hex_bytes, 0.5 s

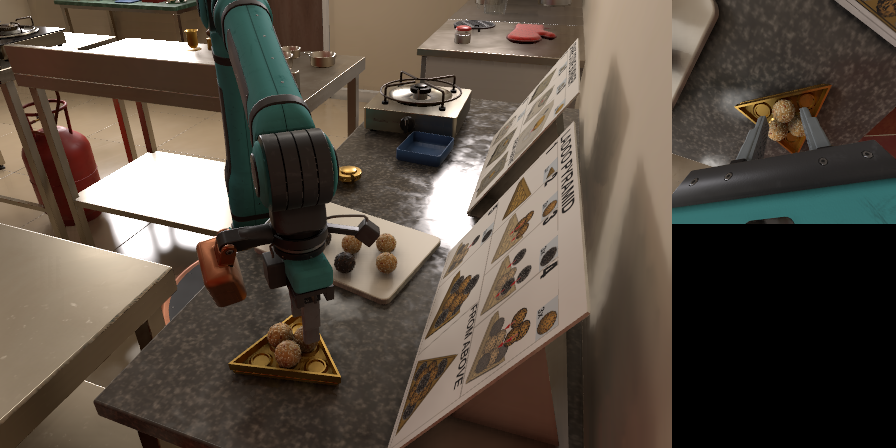R -50 469 511, 0 100 0, 35 0 -94, 44. Camera 528, -1 53 85, 100 2 0

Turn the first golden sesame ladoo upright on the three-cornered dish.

8117A77A7800800800986
